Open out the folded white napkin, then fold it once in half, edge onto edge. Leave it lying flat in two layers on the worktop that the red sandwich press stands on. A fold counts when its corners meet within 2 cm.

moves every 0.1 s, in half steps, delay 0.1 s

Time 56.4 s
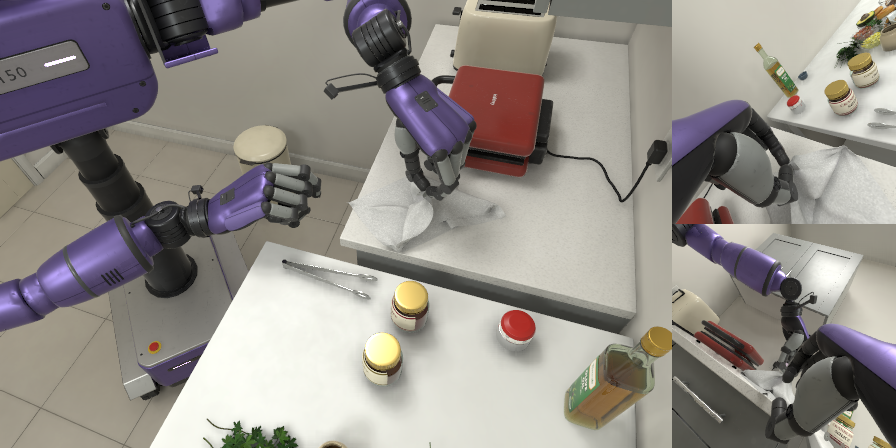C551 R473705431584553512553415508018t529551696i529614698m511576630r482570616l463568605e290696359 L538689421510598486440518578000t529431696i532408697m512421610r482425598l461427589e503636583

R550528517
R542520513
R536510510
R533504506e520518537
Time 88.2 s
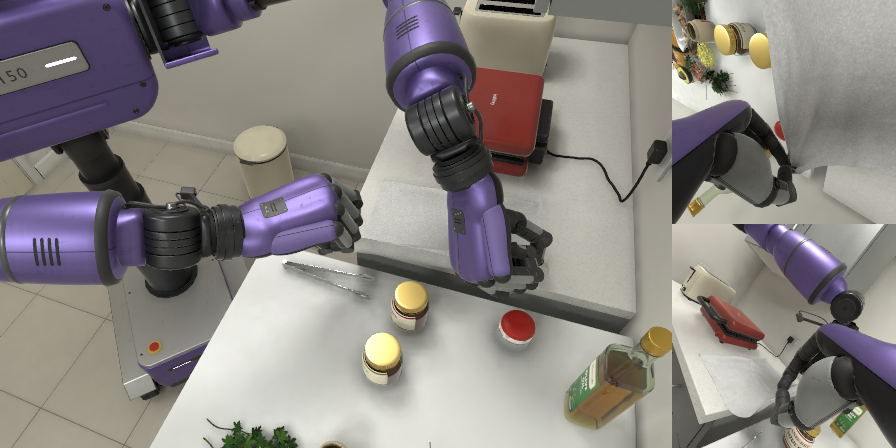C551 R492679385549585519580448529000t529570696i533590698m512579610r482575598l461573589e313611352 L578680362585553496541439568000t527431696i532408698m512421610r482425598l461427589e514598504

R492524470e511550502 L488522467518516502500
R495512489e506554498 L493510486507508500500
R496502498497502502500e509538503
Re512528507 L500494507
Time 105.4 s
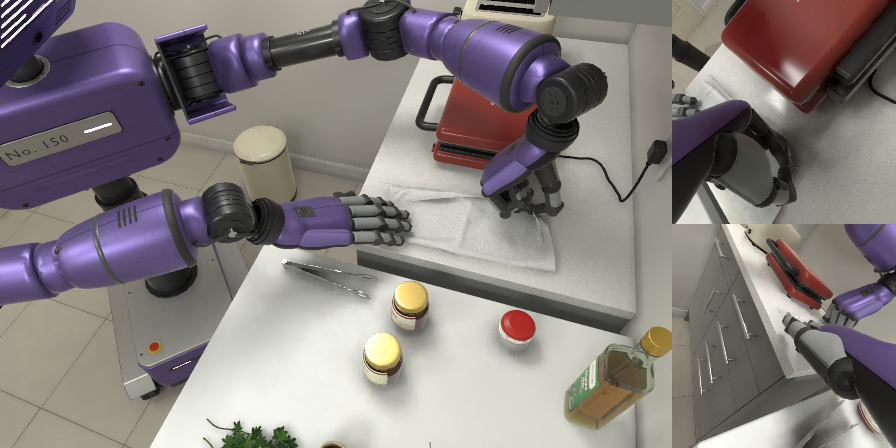C551 R482723405516599501589485543052t597682631i547751669m507768678r469754670l430715649e326654355 L598708417542587472573450453000t527431696i532408697m512421610r482425598l461427589e519637509

R498500497
hold
hold
hold
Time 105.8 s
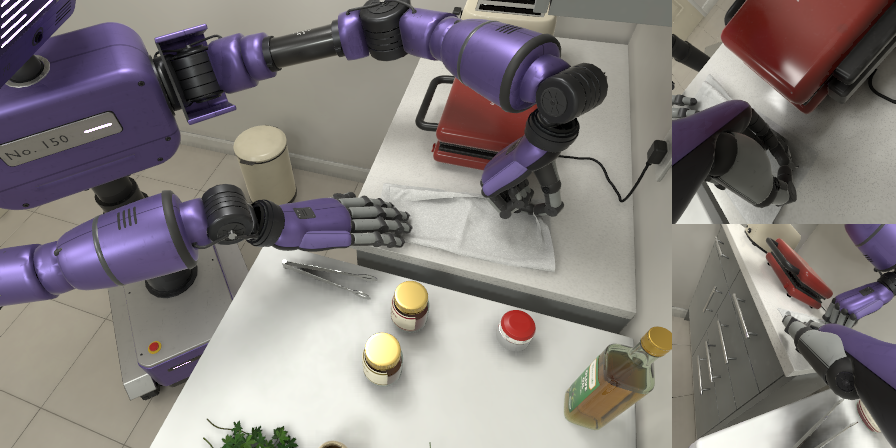C551 R482723404516599501589485543052t597682631i547751669m507768678r469754670l430715649e326654355 L598708417542587472573450453000t527431696i532408697m512421610r482425598l461427589e519637509

R497496495
R493498490
R494498487
R492498488
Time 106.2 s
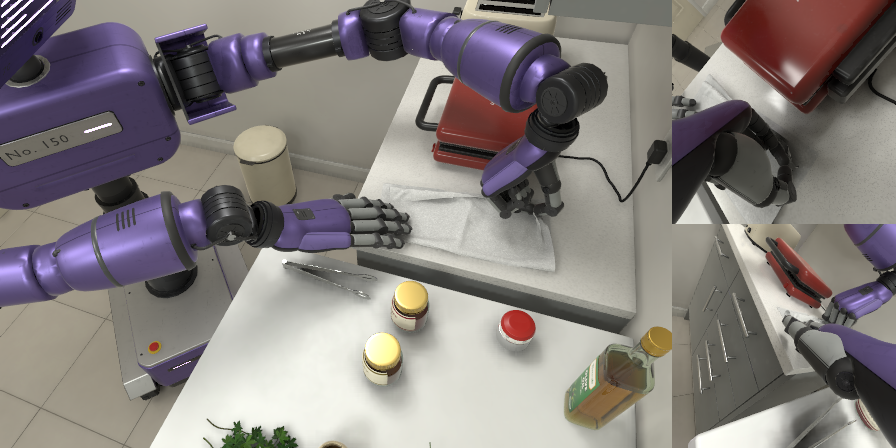C551 R482723403516599500589485543052t597682631i547751669m507768678r469754670l430715649e326654354 L598708417542587472573450453000t527431696i532408697m512421610r482425598l461427589e519637509

R492496488
R493498490
R497498495
hold
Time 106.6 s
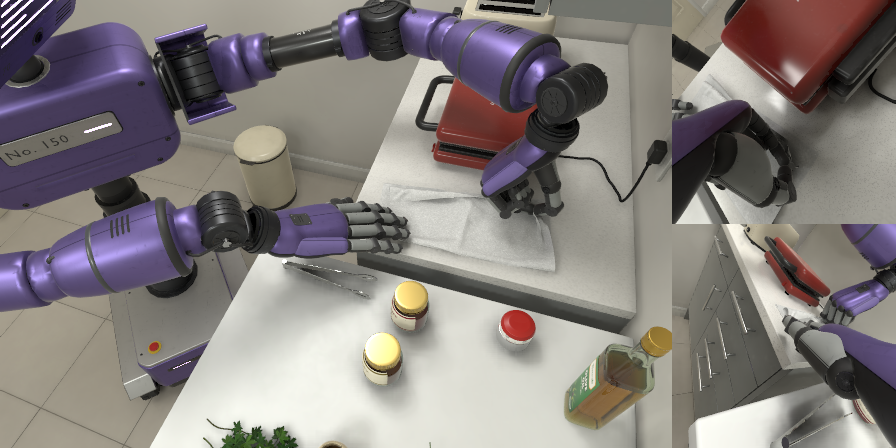C551 R481723400516599501589485543052t597682631i547751669m507768678r469754670l430715649e324656353 L598708417542587472573450453000t527431696i532408697m512421610r482425598l461427589e519637509

hold
R498496501
hold
hold
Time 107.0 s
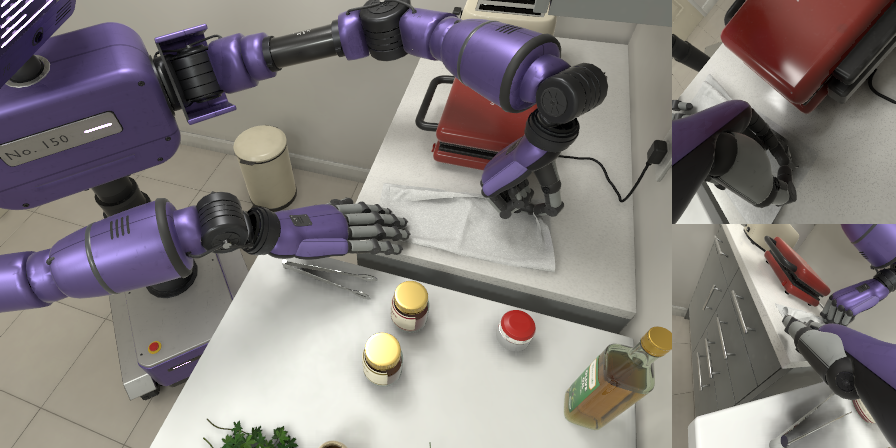C551 R481723400516599501589485543052t597682631i547751669m507768678r469754670l430715649e324655353 L598708417542587472573450453000t527431696i532408697m512421610r482425598l461427589e519637509

R498504501493502497500
R498508501488502493500
hold
hold
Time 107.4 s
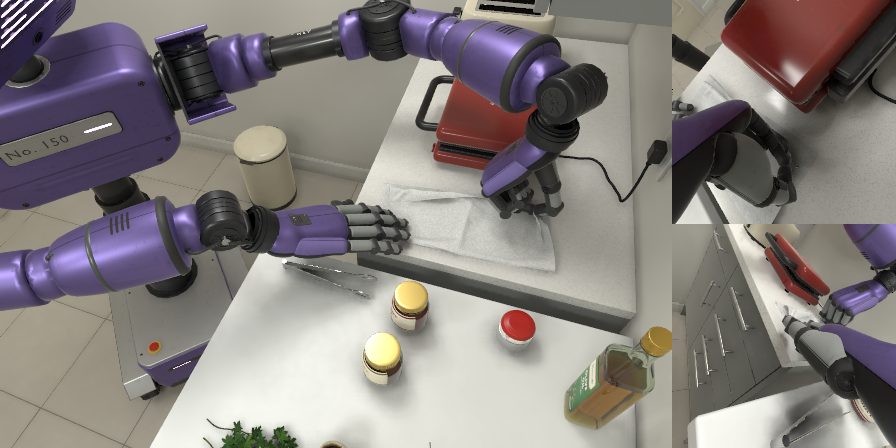C551 R481724399518598497589485542052t597682631i547751669m507769677r469754670l430715649e323654352 L598708417542587473573450453000t527431696i532408697m512421610r482425598l461427589e519637509

R498500501500498500500
Rm501499502
hold
R498498501m501498502
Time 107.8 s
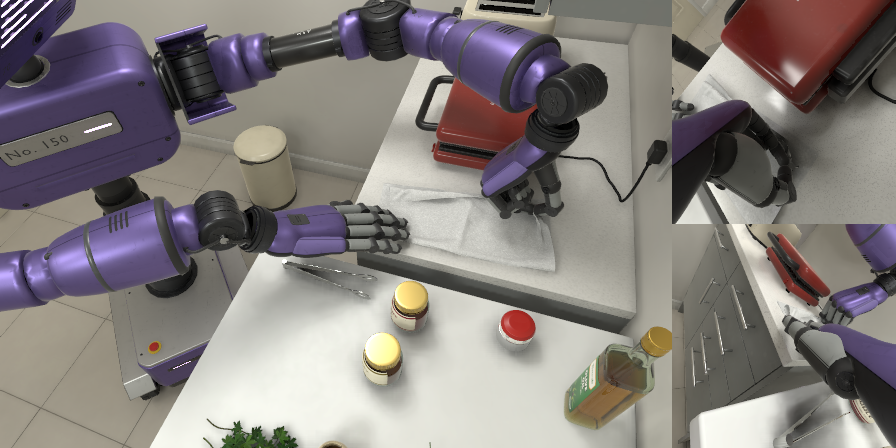C551 R481725399520598496589484543052t597682631i547751669m507769678r469754670l430715649e323654352 L598708417542587472573450453000t527431696i532408697m512421610r482425598l461427589e519637509

R495498496
R493498490
R493498486
R493500486
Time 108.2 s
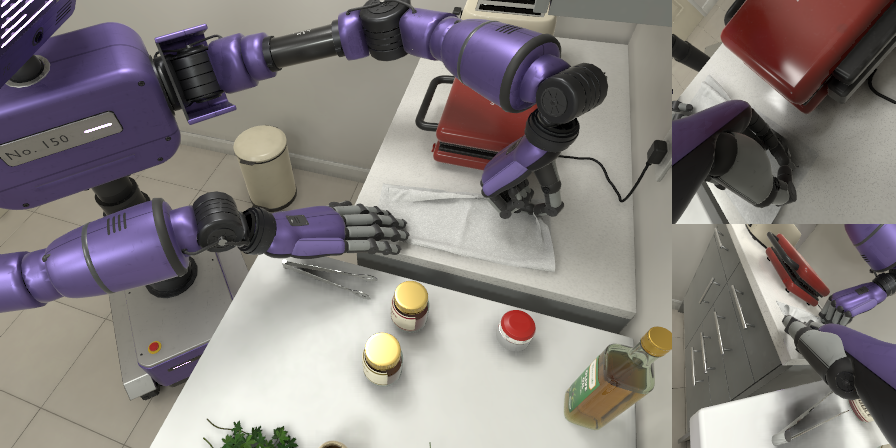C551 R480724397520598496589484543052t597682631i547751669m508768678r469754670l430715649e322654350 L598708417542587472573450453000t527431696i532408697m512421610r482425598l461427589e519637509

R494500492
Rm499499501
hold
hold
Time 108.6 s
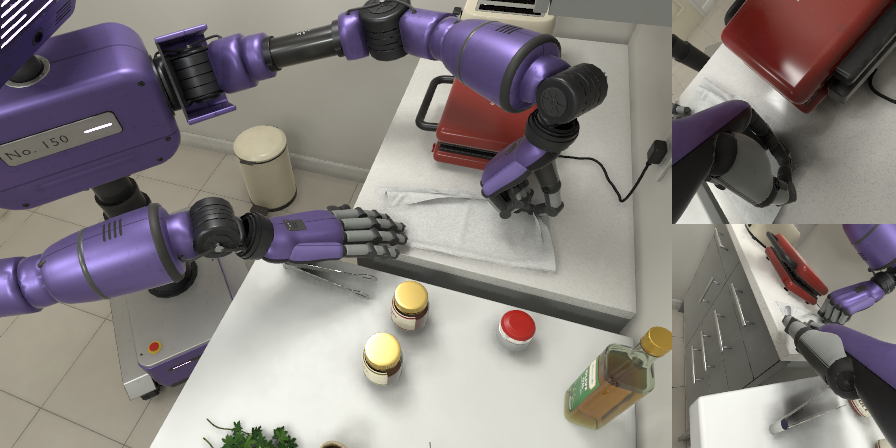C551 R480724396520598496589483543052t597682631i547751669m508768678r469754670l430715649e321655350 L598708417542587472573450453000t527431696i532408697m512421610r482425598l461427589e519637509

Rm500499502
hold
hold
hold
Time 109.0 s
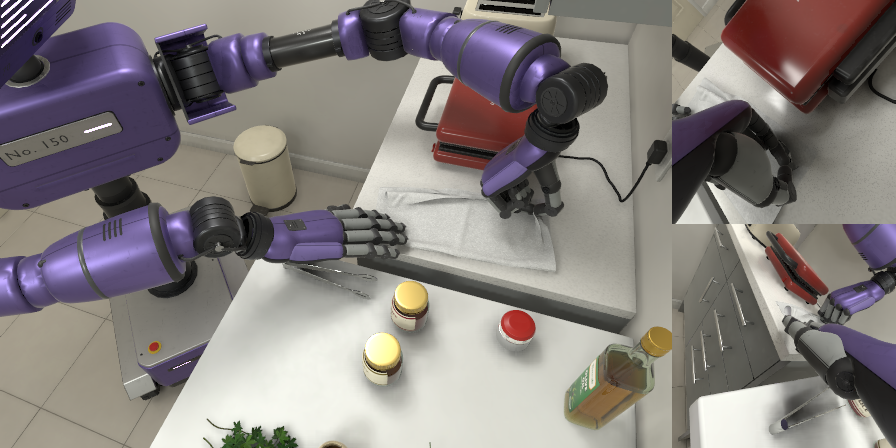C551 R480724396520598496589484543052t597682631i547751669m508769678r469754670l430715649e321655350 L598708417542587472573450453000t527431696i532408697m512421610r482425598l461427589e519637509

hold
L499498503502500499500
L502498511506500498500
L507498517511500495500
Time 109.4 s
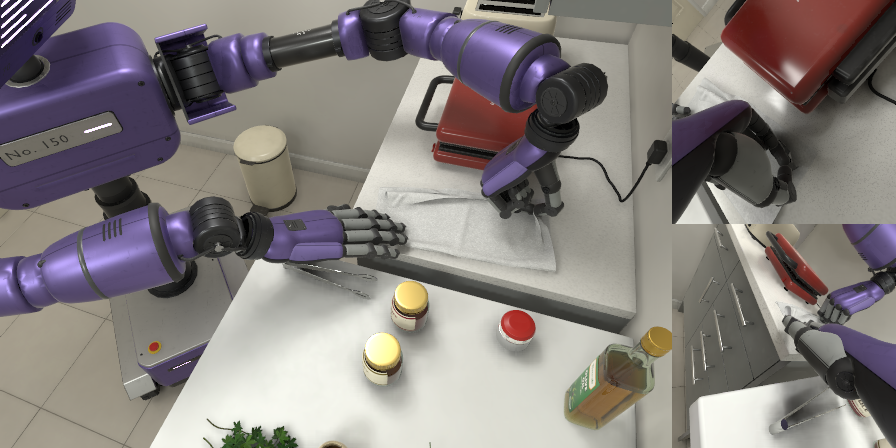C551 R480724396520598496589483543052t597682631i547751669m508769679r469754670l430715649e321655350 L598708417542587473572450453000t527431696i532408697m512421610r482425598l461427589e519637509

L510500522514500493500
L510500522516500494500
L508500523516500494500
Rm500498501 L508500519514498495500
